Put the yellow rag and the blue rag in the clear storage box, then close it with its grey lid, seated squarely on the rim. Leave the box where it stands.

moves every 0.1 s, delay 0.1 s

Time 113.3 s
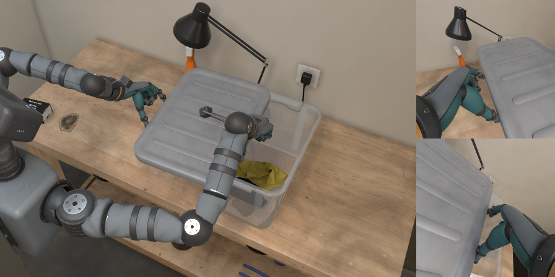C549 R533739453505600505550493586096t512485621i524605624m506607625r490540566l479539560e492719375 L465741486551584481458504409069t514513623i515401625m506457575r490460566l479461560e360695488

R528505482501501498500i505495502 L541505476500503496500t511499500i505502501e541510486
R528505482t508499499i505496501 L541505476500503497500e541515484
R528505482501500499500i505496501 L540505475501503497500i505503501e540526485
R526504484501500499500t508500500 L539505476501503497500t511497501e538532484
R524504484500500498500i505495501 L536505478500503496500e536532482
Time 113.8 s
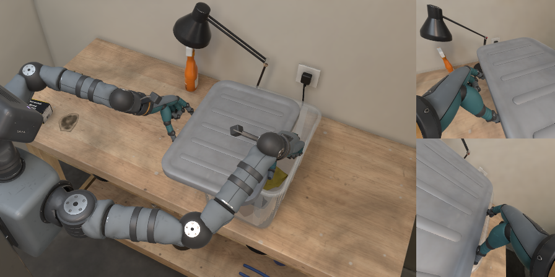C549 R553742441507600506553491585096t512483619i523602625m506607625r490540566l479539560e492720374 L485745477552583480455506411069t515514622i515402626m506457575r490460566l479461560e379703482

R517503488500500498500i505496501 L529503480t511496501i505503501e529522481
R509501493i505495501 L521501484t511495501
R501500498t508501501 L512500488t511494502i505503501
R495499502i505494502 Lt512493502
Rt507501501 Li505504502
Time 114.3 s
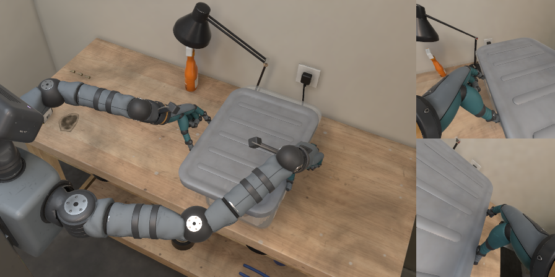C549 R563744435510599506554490584096t512483619i523600625m506607625r490540566l479539560e493719378 L496747472553582479454507412069t515513622i516402626m506457575r490460566l479461560e391712475

Ri504493502 L502497494500501498500
Li505504501
Lt511495501
Lt511496501i505502501
Ri505495501
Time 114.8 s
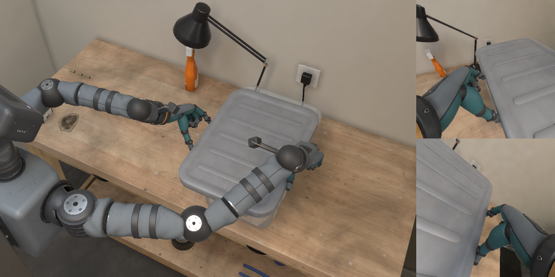C549 R563744435510599506554489583096t512482619i523599626m506607625r490540566l479539560e493719378 L496747472553582479453508412068t515513622i516403626m506457575r490460566l479461560e391712475

Li504502501
Li504501500
Ri505496501 Li504500500
Li504499500
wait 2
Lt510496501
